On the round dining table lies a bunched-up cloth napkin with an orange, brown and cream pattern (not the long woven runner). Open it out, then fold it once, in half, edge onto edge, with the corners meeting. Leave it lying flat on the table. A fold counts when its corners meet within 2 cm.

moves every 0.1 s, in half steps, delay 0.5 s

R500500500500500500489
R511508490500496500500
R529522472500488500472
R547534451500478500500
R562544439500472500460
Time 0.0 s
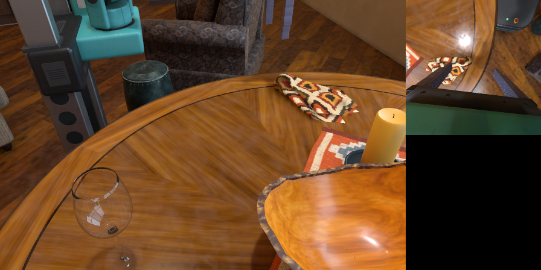C537 R552595508500600500481500598128e530532518

R569548433500470500472
R571550429500470500479
R568552430498472499500
R569556433499472497492
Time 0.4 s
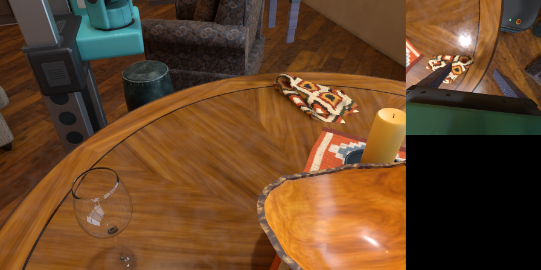C537 R556598504500600500475500597122e533534516

R565560438499476497500
R559566441498482499500
R547562451498490499500
R533552467
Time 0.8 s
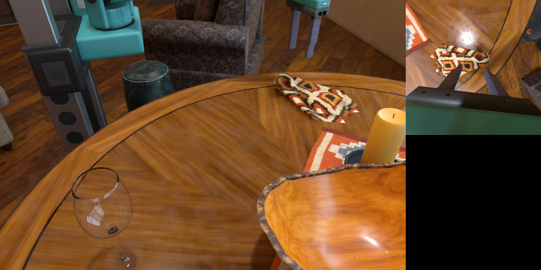C537 R570609490499600501455499589069e547542502

R519534483499498497500
R507514494
hold
R500500500500500500500
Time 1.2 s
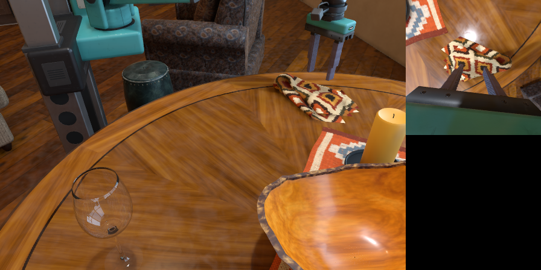C537 R583622477499600500441499581061e560553490

hold
R495508496
R486522491
R482532487
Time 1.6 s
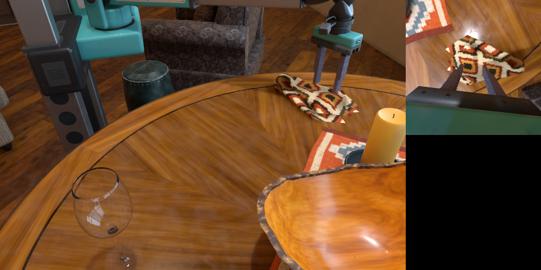C537 R587628473500600500440500580061e565560485

R479538483
R481534484
R482530487
R488520492
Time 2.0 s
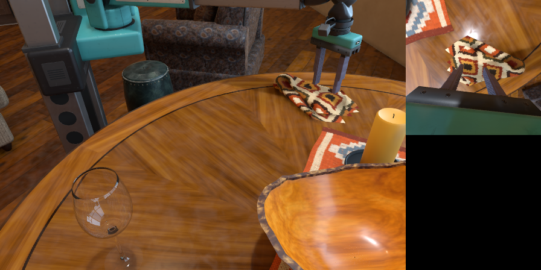C537 R586629473500600500440500580061e565560485

R495510496
hold
hold
hold
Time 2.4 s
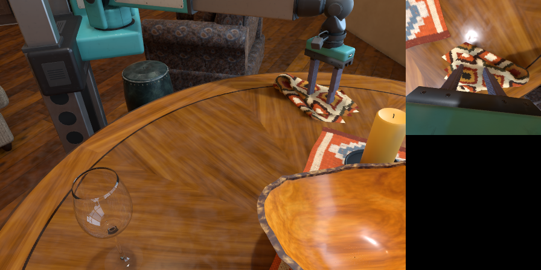C537 R582637470500600500440500580061e561567483

hold
R500502500
R500506500
R500510500
R500512500
R500512500
R500512500
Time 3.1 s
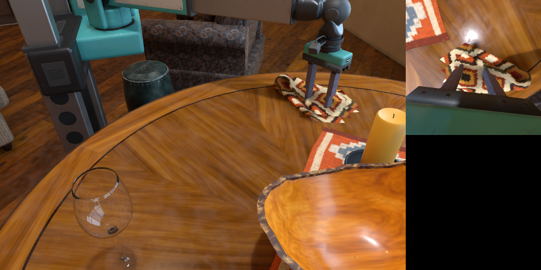C537 R581639469500600500440500580061e559569482

R499512502
R499514502
R500514500
R500500500
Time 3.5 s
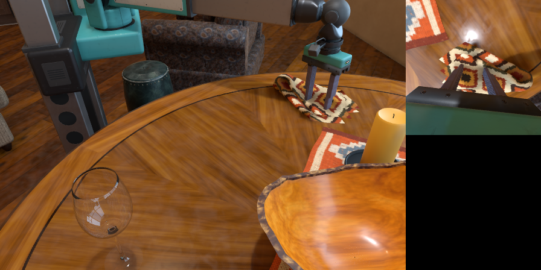C537 R581641469500600500440500580061e559571482

hold
hold
hold
hold
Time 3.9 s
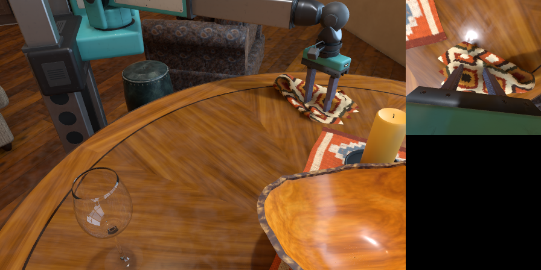C537 R581643469500600500440500580060e559573482

hold
R497500501500502500500
R473502501500506500500
R445502499500512500500
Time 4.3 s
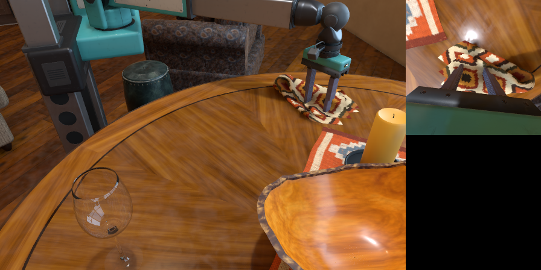C537 R580643469500600500440500580060e559573482

R424502497499518502500
R413502497499520502500
R410502495500520500500
R409502492500520500500
R408502488499520502500
R410502484499520502500
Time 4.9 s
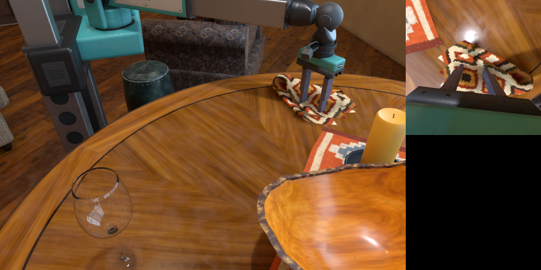C537 R575643469500600500444500583061e554573482

R412502481499520502500
R412502476499520502500
R413502472499518502500
R414502466499518502500
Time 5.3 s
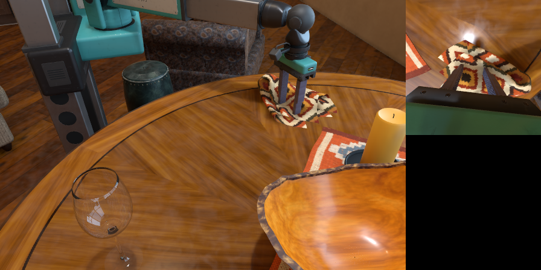C537 R556643468501600500457500590061e535573482

R417502461499518502500
R418502459500518500500
R418502457500518500500
R420502454499516502500
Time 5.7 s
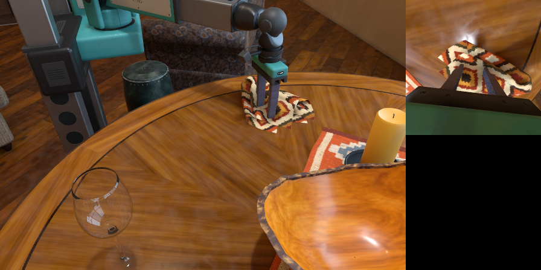C537 R537643464500600500471500596061e518573480

R424502451499516502500
R425502447499516502500
R424502444499516502500
R425502443499514502500
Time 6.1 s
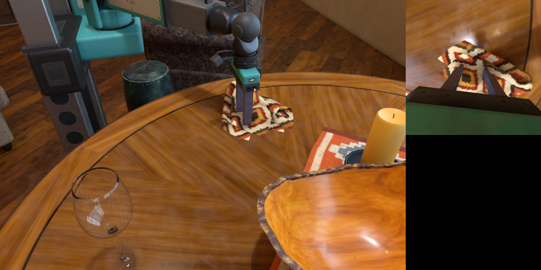C537 R519643457501600500484500599061e502573475

R428502442499514502500
R429502440499514502500
R430502438497514501500
R431502436496514503500
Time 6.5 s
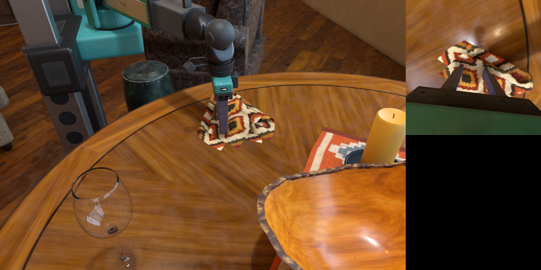C537 R503643447501600500496500600061e487573467

R431502434498514504500
R432502433499514502500
R435502432497514501500
R435502432497514501500
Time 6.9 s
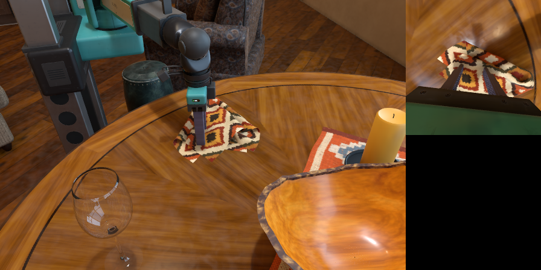C537 R488643435501600501507499600061e474573456

R435502432499514502500
R437502433499512502500
R446502441497510501500
R459502456497508501500
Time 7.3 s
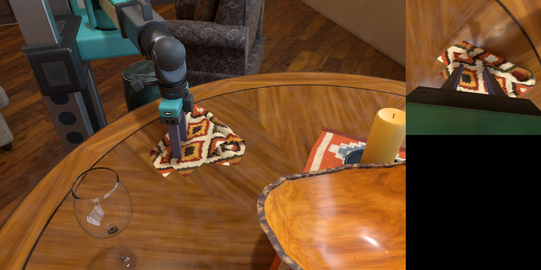C537 R473643422500600501518499598061e463573445

R477502474
hold
hold
hold
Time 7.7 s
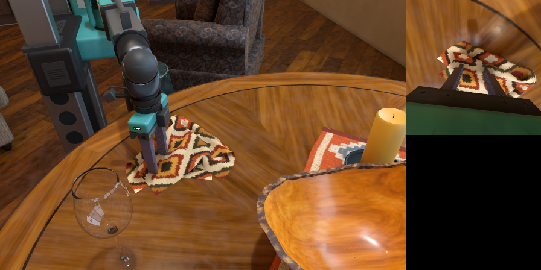C537 R459643409500600501527499596061e452573432

R502476496499500502497
R503448495499496502492
R506436492500484500500
R507440486500472500500
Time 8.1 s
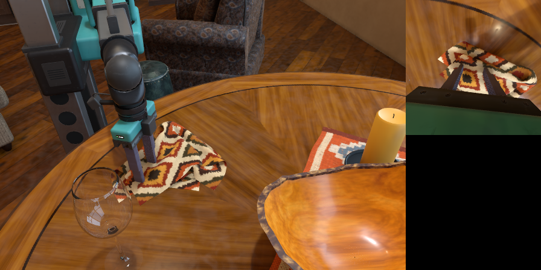C537 R454643403500600500531500595061e447573427

R509462482500466500500
R509482482500464500489
R509494482500464500500
R509498482500464500496
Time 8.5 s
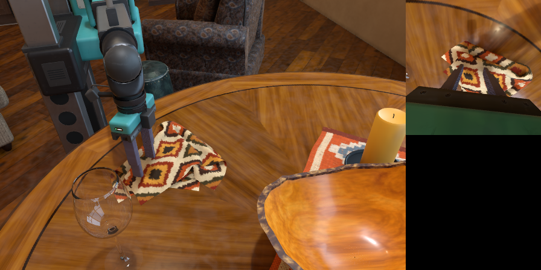C537 R454636403499600500529500596061e447568427

R509500482499462502500
R509500482499462502500
R508500484500464500500
R506500483500464500500
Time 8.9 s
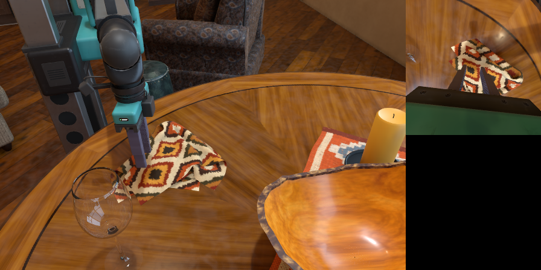C537 R455629399500600500504500600042e448561424

R507500481500464500500
R509502480500464500500
R512508475500464500500
R514514469500466500500
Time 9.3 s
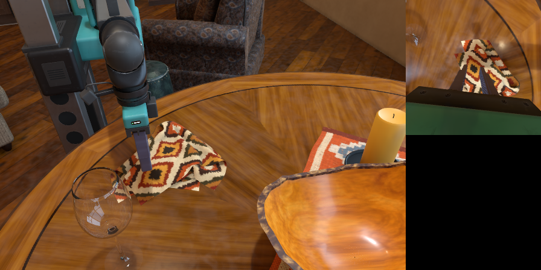C537 R457629395499600500476500597038e451561420

R515522463500476500500
R514524465500486500500
R508516477
hold
